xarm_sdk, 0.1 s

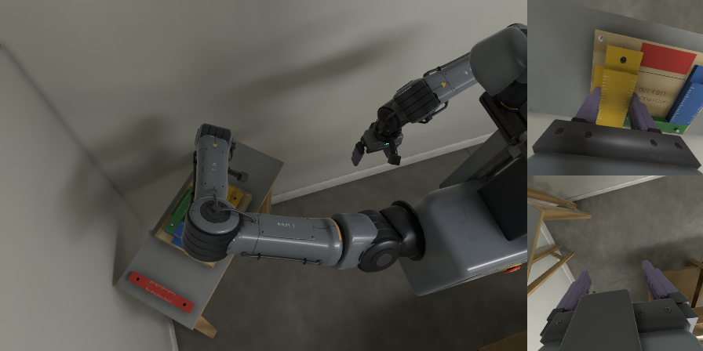R 314 64 195, 0 0 -100, 0 -100 0, 94. L 387 522 80, 0 0 -100, -73 68 0, 49. Base. Camera -110 548 1132, 43 -15 -89, -28 -96 3
right.set_servo_cartesian([314.0, 63.6, 194.9, -180.0, 0.0, 0.0])
right.set_gripper_position(850)
left.set_servo_cartesian([387.3, 521.7, 79.7, -179.9, -0.1, -133.2])
left.set_gripper_position(444)
base.move(0.0, 0.0, 0.0)

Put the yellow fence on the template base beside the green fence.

right.set_servo_cartesian([314.4, 63.4, 195.1, -180.0, 0.0, 0.0])
left.set_servo_cartesian([387.9, 522.1, 78.6, -179.9, 0.0, -133.2])
left.set_gripper_position(354)
